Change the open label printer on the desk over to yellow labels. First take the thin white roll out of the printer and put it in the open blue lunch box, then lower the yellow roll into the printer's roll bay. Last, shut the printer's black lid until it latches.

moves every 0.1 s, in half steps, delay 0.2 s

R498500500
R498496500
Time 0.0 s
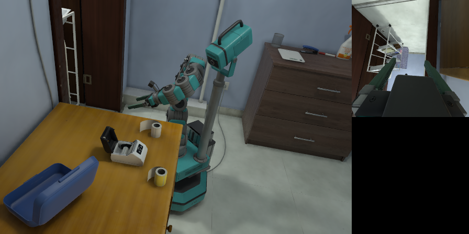C534 R469704572421552532465503407080e545650603

R498484500e500484500
R498470500e500468500
R498458500e500458500
R500448500e498454502
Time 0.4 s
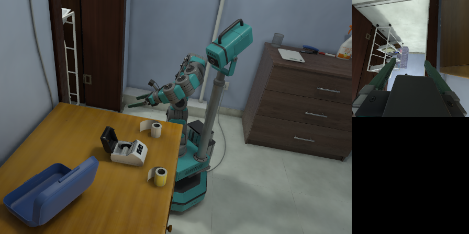C534 R469700572421552531465503407080e545646604

R500450500e498454502
R498456500e500456500
R498458500e502458498
R498458500e500458500
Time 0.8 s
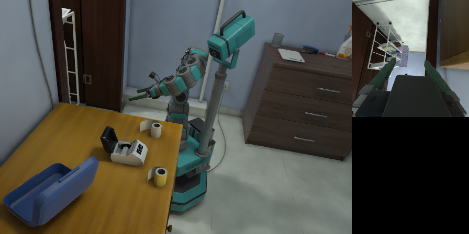C534 R469689572421552531465503406080e545636604

R498458500e500458500
R498460500e500458500
R498464500e502460498
R498474500e501464496
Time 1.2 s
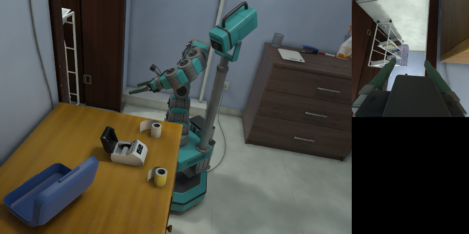C534 R469680572421552531465503406080e545627604

R498488500
hold
hold
hold
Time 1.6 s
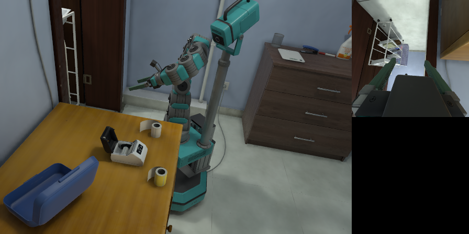C534 R469677572421552532465503407080e545622603

hold
R499498494496500501460
R500498486490500502460
R500498474480502501460
R500496464472502502500
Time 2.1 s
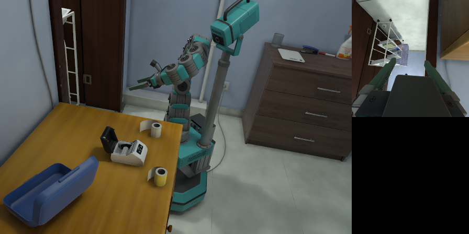C534 R469677571420552530465500406080e546622603

R501496455468500503460
R500494451464500504461
R500494451462502504500
R500494449462500504500e512502502
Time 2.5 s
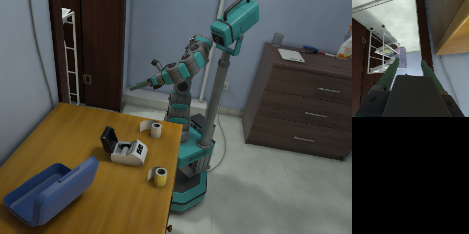C534 R469676562420556520463480409052e549622602

R502494449462500504500e509502503
R502492449462500504500e503502504
R502492449464502502500e498500502
R500494449463502498500e496498501
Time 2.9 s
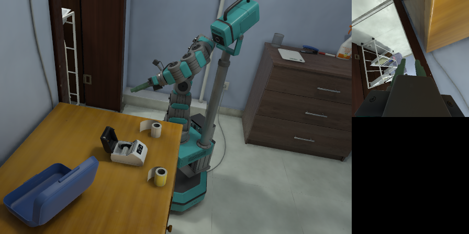C534 R470674551418557506463454419026e551622602

R502494447463502494500e498496498
R502494449464502492500e497494496
R502494449464502490500
R504494449464502490500
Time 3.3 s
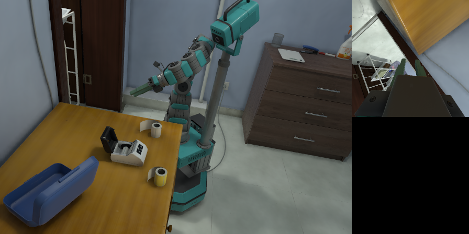C534 R471673540419558492460435435026e551621600

R504496451464502490500
R504496449464502490500
R502496449466502487500
R504494447466502487500
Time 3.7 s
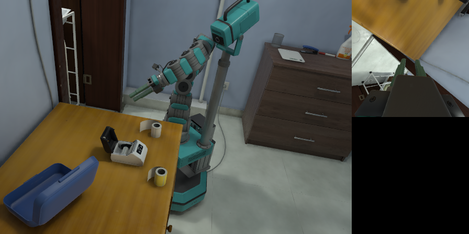C534 R472672529423560478453424456026e551620598

R504496451467502485500
R504496451469502481500
R504496449470504478500
R504496449470504476500
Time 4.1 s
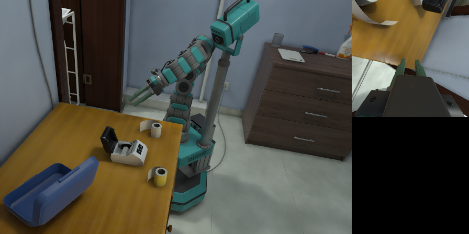C534 R473671517428561465444421477026e549619595

R504494449470504476500
R506492450470504476500
R506492450472504476500
R504494451474504476500
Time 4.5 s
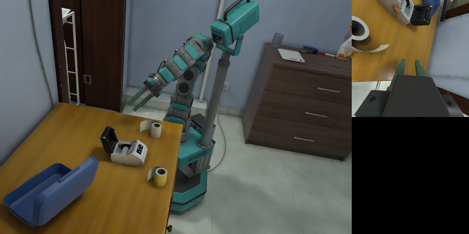C534 R474669506437563455430428496026e543616592

R504496449474504476500
R504494449476504474500
R506492450477506471500
R506492450481508471500
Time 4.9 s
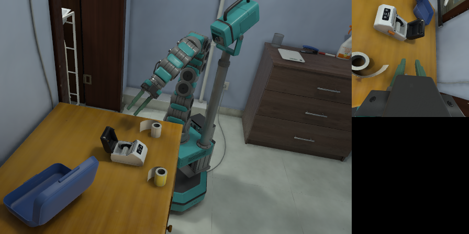C534 R475668495447564444418443512026e536615588

R508494450483506468500
R508498450484506466500
R506494450483506468500
R506490450483506470500
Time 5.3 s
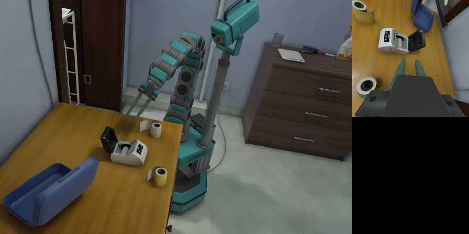C534 R477667483460567438409467523026e527613582

R507494454485506470500
R506494459485506472500
R504492471489504482500
R503494483492502489500
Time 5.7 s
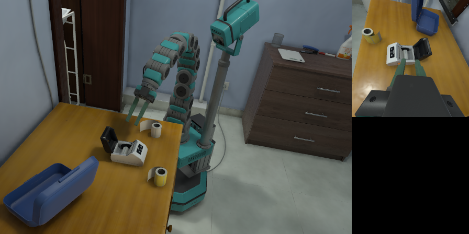C534 R478666473472568432405492531026e518613577

hold
R500498498
hold
hold
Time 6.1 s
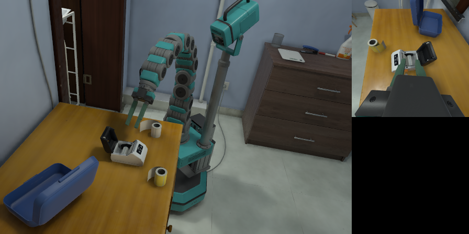C534 R479665469476567430405500532026e516613576

hold
hold
hold
R499498504
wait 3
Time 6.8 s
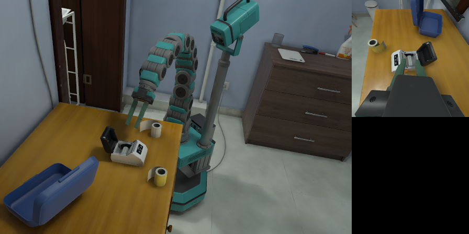C534 R479665469476567430405500532026e516613576

R493520493504492497500
R485542482508484497500
R479560473512478498500
R479568471512474498500
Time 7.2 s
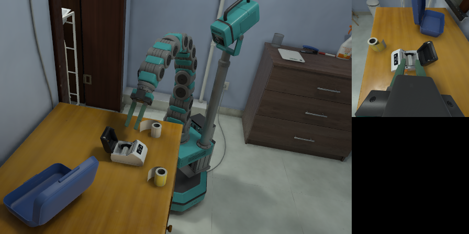C534 R477670467481569430404500526026e510615574

R482566475508478499500
R489556480506488499500
R495536481502494500500
R497520480
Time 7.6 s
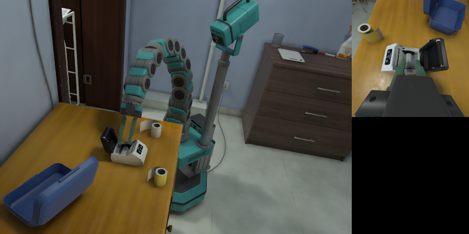C534 R473684461493574434401500511026e496621565

R497510480
R499508482
R499506496
R499506508
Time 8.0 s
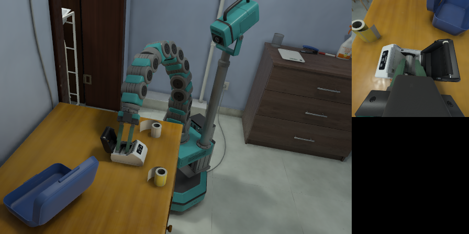C534 R473687456493574433401500510026e494623561

R502506510
R501508504
hold
hold
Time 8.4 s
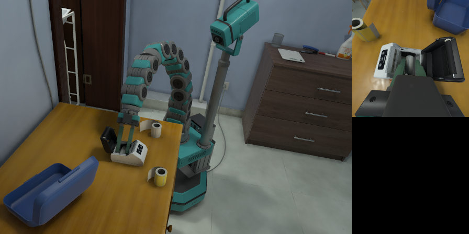C534 R473689457493574433401500510026e494623561

hold
hold
hold
R500498502500500500489
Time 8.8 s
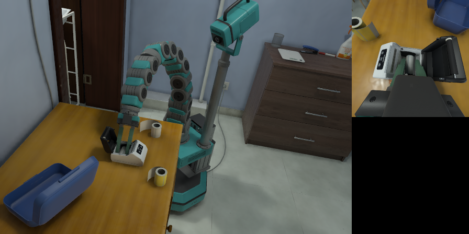C534 R473689457493574433401500510026e494623561

hold
hold
hold
hold
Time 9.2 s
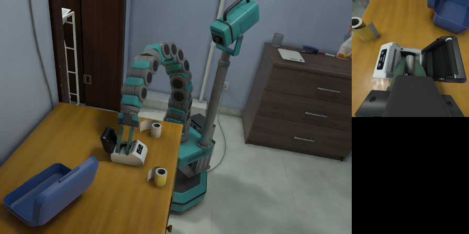C534 R473689457493574433401500510022e494623561

hold
hold
R500500502500500500494
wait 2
R500494502
R500486502
R500474502
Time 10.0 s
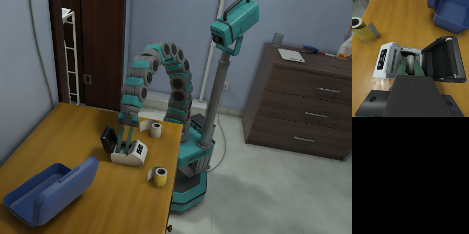C534 R473689457493574433401500510020e494623561

R501464504
R499454508
R498444511498502500500
R491434507494504501500
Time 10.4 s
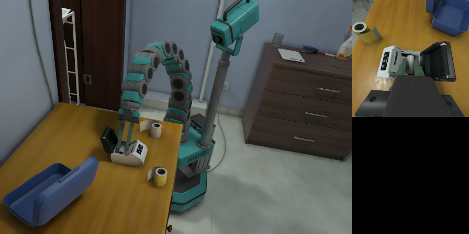C534 R473682458493574433401500510020e495621562

R483424497490506502500
R470416476484510503500
R461414460480514503500
R455424448482514503500
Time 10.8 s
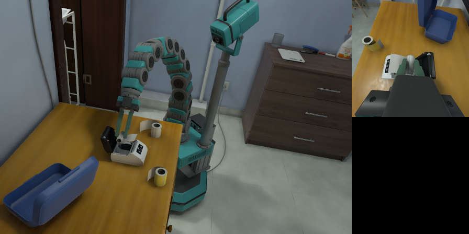C534 R469666456489570429401500515020e497617564

R450434443484514503500
R446462438486516504500
R441490432488516504500
R436512427488516504500
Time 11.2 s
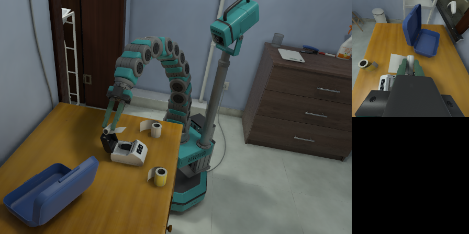C534 R458653444481563425403500525020e496616553

R432528426490516504500
R432534426492516503500
R431532424492516503500
R433534424494516503500
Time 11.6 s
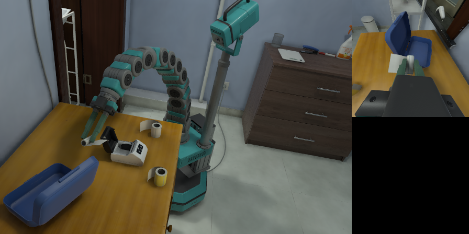C534 R443658427471559424407501536020e491624535

R433534426498516502500
R441532436502514502500
R447528448502514500500
R459520458500510500500
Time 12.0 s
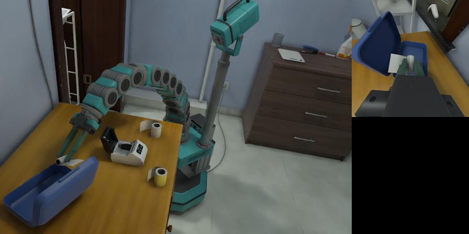C534 R430666411464559428411500545020e486636514

R471516468500506500500e479550447
R483508484500504500500e484534466
R493502497500502500500e494516485
R500500500
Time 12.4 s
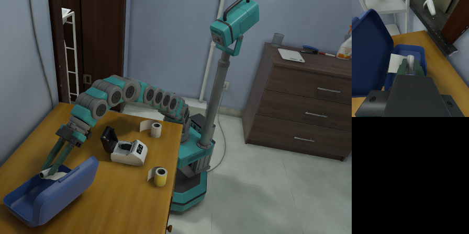C534 R423669404460560431413500550020e482646502

hold
hold
R500502500
R500510498
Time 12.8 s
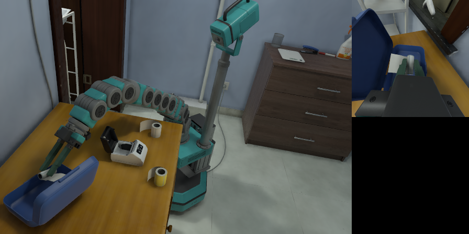C534 R423670404460561431414500550020e482647502

R497528492502500500500
R496546486504500497500
R496556485506500497500
R496552486504500497500
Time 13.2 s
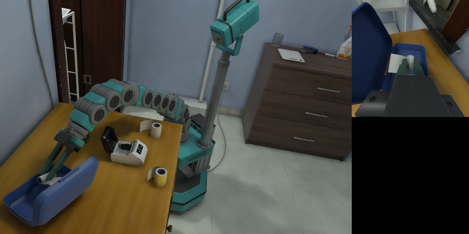C534 R422676402460562432414500550020e481650499

R496544490502500498500
R499536496502500500500
R500522500
R500508500500500500500
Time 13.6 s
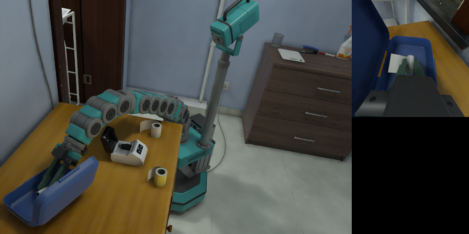C534 R421687399461564434414500550020e480654497

R500502502
hold
hold
R500500502500500500515
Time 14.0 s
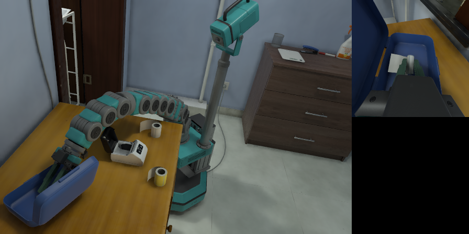C534 R421689399461564434414500550020e480654497

R500500502500500500512
hold
hold
hold
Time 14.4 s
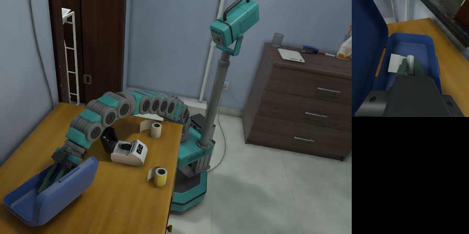C534 R421689399461564434414500550027e480654497

hold
hold
hold
hold
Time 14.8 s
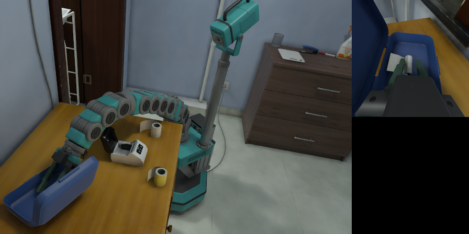C534 R421689399461564434414500550032e480654497

hold
R501496504
R501494504
hold
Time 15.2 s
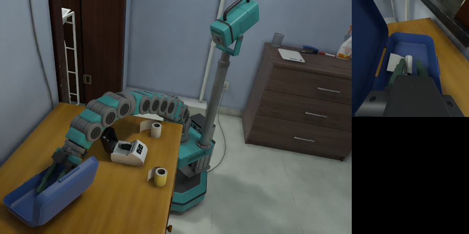C534 R421689399461564434414500550032e480654497

hold
R500496502500500500540
R501484504500500500540
R503468506500500500540
R506444511498502500540
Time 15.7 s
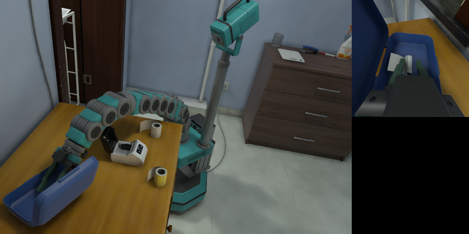C534 R421688399461565434414500550032e480654497

R513426518
R523416529498506502500
R532412537496510503500
R544412546494514503500
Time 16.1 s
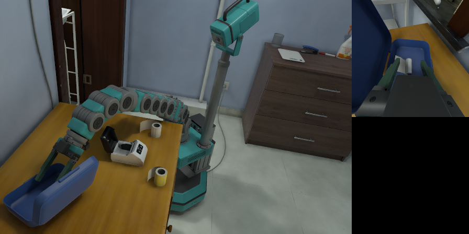C534 R424675402460564434414500552067e483649498

R547412551494516503500
R549418553496516503500
R549422553496516503500
R557432550498514500500
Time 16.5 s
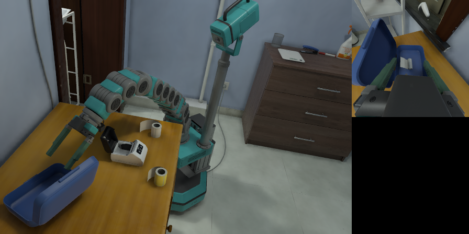C534 R433657412452560436420500560075e495633509

R564446549500514500500
R580466544502516500500
R589484540502516498500
R597492535502516498500
